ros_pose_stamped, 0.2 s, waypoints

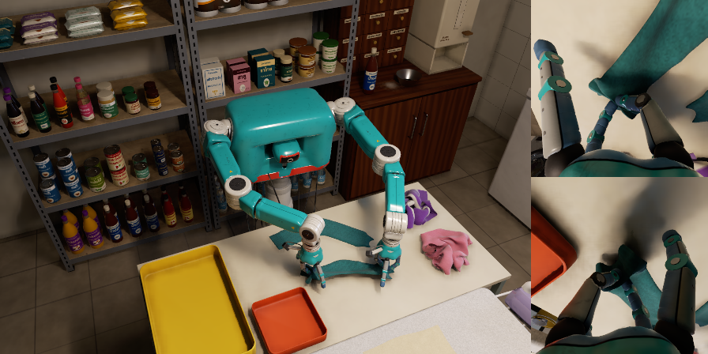R 584 -62 45, 3 1 -100, -26 97 0, 1, tips 0 -5 124, 75 0 122, 0 9 124, -75 0 122. L 640 200 37, 5 -4 -100, -56 -83 0, 1, tips 0 2 120, 93 0 111, 0 -12 123, -97 0 107. Base. Camera 1488 -460 1307, -74 20 -64, 28 96 -2
right_pose: {position: {x: 0.5843, y: -0.0622, z: 0.0450}, orientation: {x: -0.131, y: 0.991, z: 0.002, w: 0.017}}
right_gripper: {position: 0.0007}
right_thumb: {thumb_x: 0.0000, thumb_y: -0.0046, thumb_z: 0.1242}
right_index: {index_x: 0.0754, index_y: 0.0000, index_z: 0.1217}
right_middle: {middle_x: 0.0000, middle_y: 0.0094, middle_z: 0.1243}
right_ring: {ring_x: -0.0754, ring_y: 0.0000, ring_z: 0.1217}
left_pose: {position: {x: 0.6396, y: 0.1996, z: 0.0370}, orientation: {x: 0.956, y: -0.293, z: 0.030, w: 0.010}}
left_gripper: {position: 0.0006}
left_thumb: {thumb_x: 0.0000, thumb_y: 0.0016, thumb_z: 0.1199}
left_index: {index_x: 0.0930, index_y: 0.0000, index_z: 0.1114}
left_middle: {middle_x: 0.0000, middle_y: -0.0124, middle_z: 0.1228}
left_ring: {ring_x: -0.0970, ring_y: 0.0000, ring_z: 0.1072}
base: {forward: 0.0000, left: 0.0000, turn_left: 0.000}

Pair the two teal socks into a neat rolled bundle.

right_pose: {position: {x: 0.5813, y: -0.0611, z: 0.0468}, orientation: {x: -0.130, y: 0.991, z: 0.002, w: 0.016}}
right_gripper: {position: 0.0000}
right_thumb: {thumb_x: 0.0000, thumb_y: 0.0153, thumb_z: 0.1104}
right_index: {index_x: 0.0755, index_y: 0.0000, index_z: 0.1216}
right_middle: {middle_x: 0.0000, middle_y: -0.0183, middle_z: 0.1045}
right_ring: {ring_x: -0.0755, ring_y: 0.0000, ring_z: 0.1216}
left_pose: {position: {x: 0.6362, y: 0.1983, z: 0.0450}, orientation: {x: 0.956, y: -0.293, z: 0.030, w: 0.011}}
left_gripper: {position: 0.0000}
left_thumb: {thumb_x: 0.0000, thumb_y: -0.0014, thumb_z: 0.1172}
left_index: {index_x: 0.0959, index_y: 0.0000, index_z: 0.1085}
left_middle: {middle_x: 0.0000, middle_y: -0.0052, middle_z: 0.1195}
left_ring: {ring_x: -0.0983, ring_y: 0.0000, ring_z: 0.1059}
base: {forward: 0.0002, left: 0.0000, turn_left: 0.000}
